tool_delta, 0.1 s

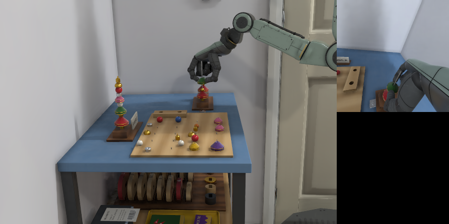R 112 298 1357, -20 95 -24, -76 0 66, 17, tips 23 31 129, 23 79 131, 8 54 76, -14 52 67. Base. Camera 1155, -1 29 96, 100 4 0

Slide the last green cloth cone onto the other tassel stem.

R496500513500500500499i500500500m500500500r500500500 B500500500
